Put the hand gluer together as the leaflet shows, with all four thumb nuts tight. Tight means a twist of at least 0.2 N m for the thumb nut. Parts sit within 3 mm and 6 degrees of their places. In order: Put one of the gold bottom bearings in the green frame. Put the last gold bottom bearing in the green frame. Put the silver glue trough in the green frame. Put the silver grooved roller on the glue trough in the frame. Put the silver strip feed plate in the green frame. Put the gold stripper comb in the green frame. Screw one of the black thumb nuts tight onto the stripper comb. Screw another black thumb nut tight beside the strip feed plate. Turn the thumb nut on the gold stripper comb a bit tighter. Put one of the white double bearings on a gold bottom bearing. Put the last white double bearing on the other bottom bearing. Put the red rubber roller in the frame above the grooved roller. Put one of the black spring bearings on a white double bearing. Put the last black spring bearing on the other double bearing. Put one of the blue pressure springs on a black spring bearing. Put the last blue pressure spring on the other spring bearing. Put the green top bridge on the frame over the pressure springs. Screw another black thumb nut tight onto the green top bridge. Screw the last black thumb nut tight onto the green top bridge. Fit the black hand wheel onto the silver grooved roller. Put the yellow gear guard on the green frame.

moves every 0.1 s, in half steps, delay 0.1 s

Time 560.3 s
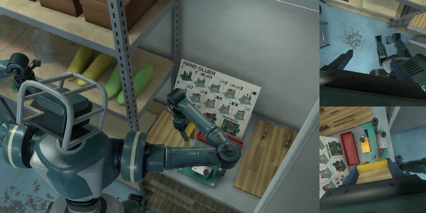C552 R524799442526595483454497411074e555755392 L373748454497600499587502450110e304725448

hold
R500500500
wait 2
R503502500
R506504501
R504502499497502500500
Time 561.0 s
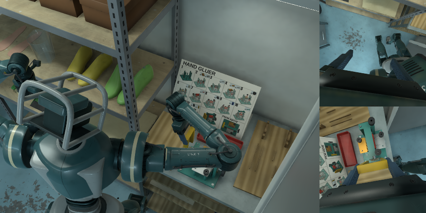C552 R524801441526595483453497412074e555755392 L373748454497600499587502450110e304725448

R502502499
R500504500500500500500
R500506500
R500508500
R500510500
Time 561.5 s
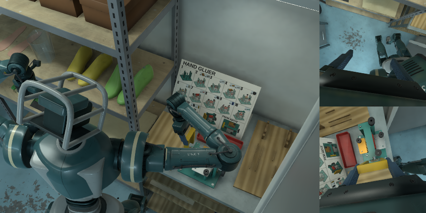C552 R524802441526595482453496412074e555755392 L373748454497600499587502450110e304725448

R498508501
R498508501
R500508500
R500508500
R500510500
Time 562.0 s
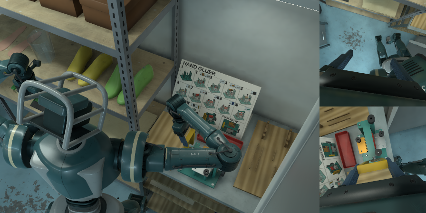C552 R524805441526595482453496412074e555755392 L373748454497600499587502450110e304725448

R498510501
R500510500
R500510500
R500510500
R500510500
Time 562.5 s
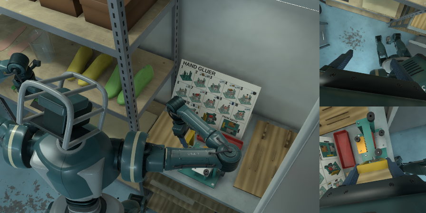C552 R524808441526595482453496412074e555756392 L373748454497600499587502450110e304725448

R500510500
R500510500
R498510501
R498510501
R500512500
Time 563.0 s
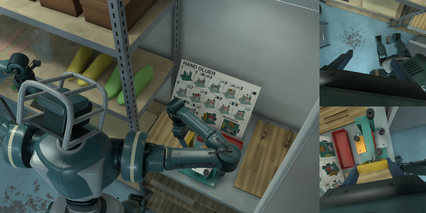C552 R524811441526595482453496412074e555756392 L373748454497600499587502450110e304725448

R500510500
R500506500
hold
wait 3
R500498497
R499500496
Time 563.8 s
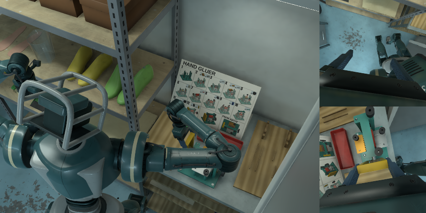C552 R524812441526595482453496412074e555757392 L373748454497600499587502450110e304725448

R500504497
R500506500
R500506500
R500508500
R500508500
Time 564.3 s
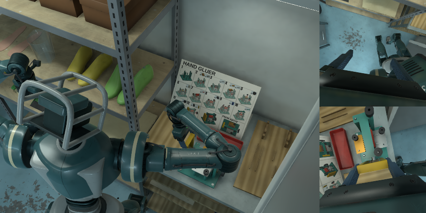C552 R524813441526595482453496412074e555757392 L373748454497600499587502450110e304725448

R500506500
R500504500
R500506500
R500506500
R498506501
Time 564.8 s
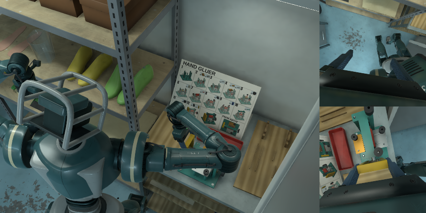C552 R524815441526595482453496412074e555757392 L373748454497600499587502450110e304725448

R498508501
R500510500
R500512500
R500512500
R500510500
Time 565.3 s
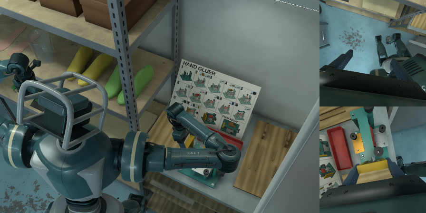C552 R524818441526595482453496412074e555758392 L373748454497600499587502450110e304725448

R500510500
R500510500
R500512500
R500512500
R500510500
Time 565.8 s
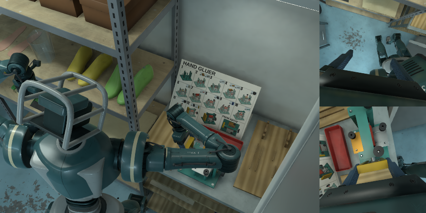C552 R524821441526595482453496412074e555758392 L373748454497600499587502450110e304725448

R501510502
R501510502
R500510500
R499510498
R499510498
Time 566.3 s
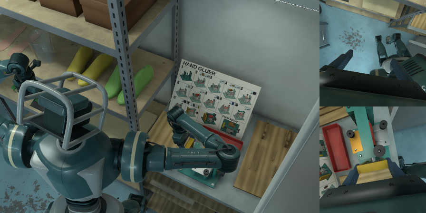C552 R524824441526595482453496412074e555759393 L373748454497600499587502450110e304725448

R498510501
R498512501
R500512500
R500510500
R500508500
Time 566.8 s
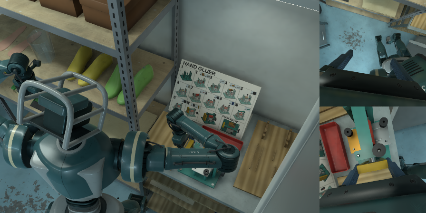C552 R524827441526595482453496412074e555760393 L373748454497600499587502450110e304725448

R500508500
R500506500
R500504500
R500504500
R500506500
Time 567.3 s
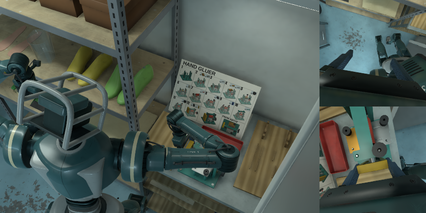C552 R524829441526595482453496412074e555760394 L373748454497600499587502450110e304725448

R500506500
R500506500
R500504500
R500500500
hold
hold
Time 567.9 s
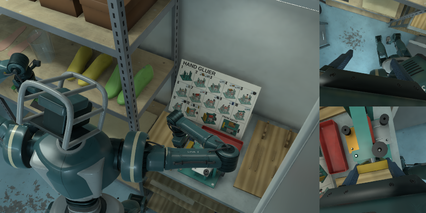C552 R524830441526595482453496412074e555761394 L373748454497600499587502450110e304725448

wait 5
R500502500
R500504500
R500506500
R500508500
hold
R500510500
R500512500
hold
R500500500
hold
hold
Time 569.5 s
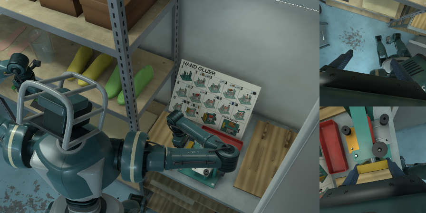C552 R524830441526595482453496412074e555761394 L373749454497600499587502450110e304725448

hold
hold
hold
R500502500500500500520
hold
hold
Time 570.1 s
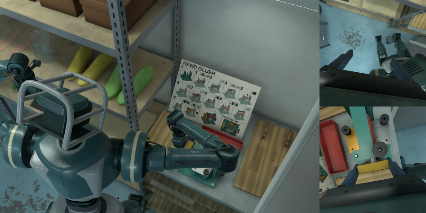C552 R524830441526595482453496412086e554761394 L373748454497600499587502450110e304725448

R500500500
hold
hold
R496486501
R491472504
R486458508
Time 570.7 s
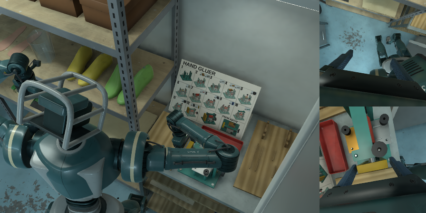C552 R523828441526595482453496412094e555761394 L373748454497600499587502450110e304725448

R485448511501500502507
R491442509502500506500
R499438506505498511514
R502438503508498514500
R505440504509498516500
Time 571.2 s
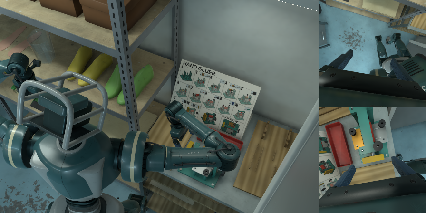C552 R521813443520597485454496411108e555756391 L373748454497600499587502450110e304725448

R516446498509498516500
R528454494508500514500
R536460491506500515500
R542462489506500515500
R543462488508500514500
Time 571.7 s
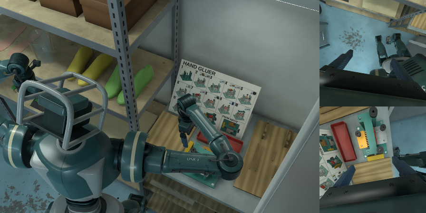C552 R527799442506600493456496411108e553749376 L373748454497600499587502450110e304725448

R541464488508500514500
R533468491507500512500
R524476492506500508500
R512488496
R504496499
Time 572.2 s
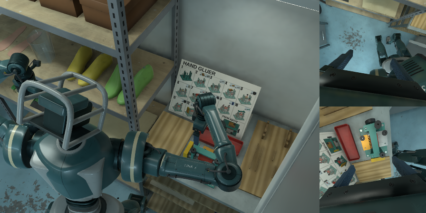C552 R536791439495600499456497410108e551745367 L373748454497600499587502450110e304725448

hold
hold
hold
hold
hold
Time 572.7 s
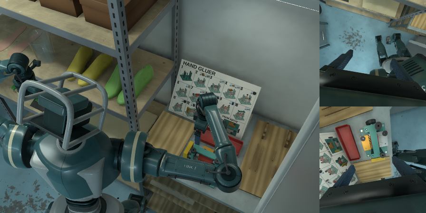C552 R537791439496600499456497410108e551746367 L373748454497600499587502450110e304725448

hold
hold
hold
hold
hold
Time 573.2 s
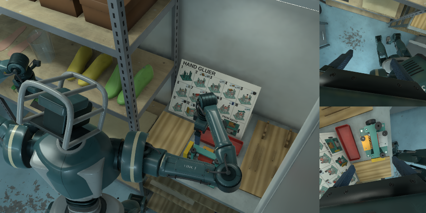C552 R537791439496600499456497410108e551746367 L373748454497600499587502450110e304725448

done
